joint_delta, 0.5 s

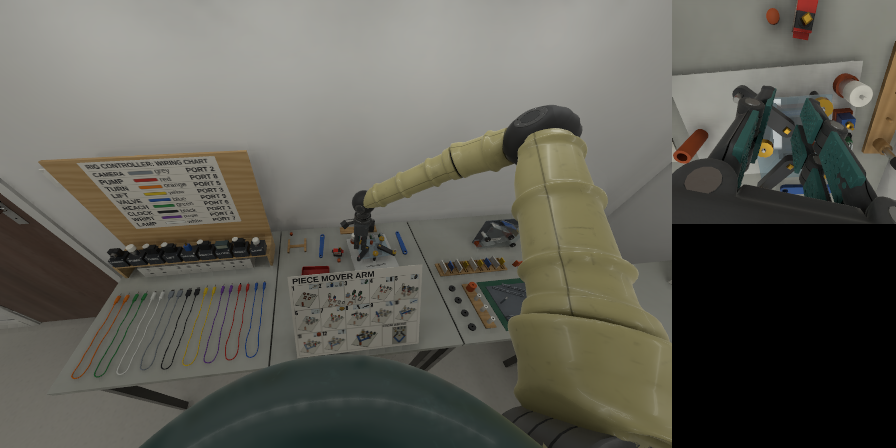R joints 107 28 39 98 -79 -47 -15, 751 -169 107, 2 -3 -100, 96 -27 2, 29. Torso joints 783. Base. Head -5 45. Camera 131 -8 854, 70 -6 -71, -9 -100 0

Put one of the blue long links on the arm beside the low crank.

R489484520489521497420500 B500500500
